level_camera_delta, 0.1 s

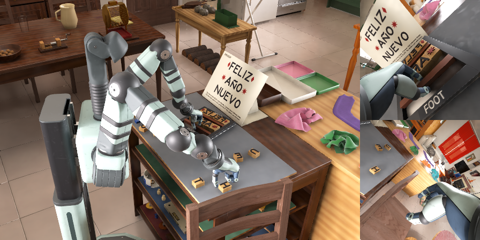R 145 831 899, 0 100 0, 93 0 38, 30, tips 12 10 105, 13 68 105, 6 36 62, -8 34 55. L 86 1077 1561, 4 100 -3, -70 1 -71, 7, tips 13 -25 104, 14 -51 106, 5 -38 53, -9 -36 47. Base. Camera 1108, 0 55 83, 100 0 0

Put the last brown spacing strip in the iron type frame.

R500500500500500500501t500500500i500501500m500500499r500500500 L500501500500500500506t500504500i499494500m500500500r500500500 B500500500
